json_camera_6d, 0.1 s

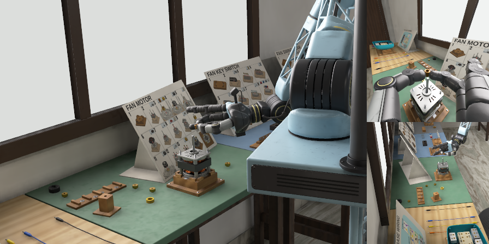R 47 13 1761, -97 21 -9, -14 -28 95, 7, tips 0 -17 158, 30 103 173, 0 13 160, -30 95 176. Base. Camera 1524, -6 -96 -29
{"arm": {"position": [0.047, 0.013, 1.761], "rotation": [-0.175, -0.938, -0.301, -0.143, -0.278, 0.950], "gripper": 0.007, "thumb": [0.000, -0.017, 0.158], "index": [0.030, 0.103, 0.173], "middle": [0.000, 0.013, 0.160], "ring": [-0.030, 0.095, 0.176]}, "base": [0.000, 0.000, 0.000]}

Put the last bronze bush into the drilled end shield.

{"arm": {"position": [0.036, 0.016, 1.763], "rotation": [-0.082, -0.953, -0.291, -0.151, -0.276, 0.949], "gripper": 0.000, "thumb": [0.000, -0.013, 0.156], "index": [0.030, 0.108, 0.170], "middle": [0.000, 0.004, 0.156], "ring": [-0.030, 0.096, 0.176]}, "base": [0.000, 0.000, 0.000]}
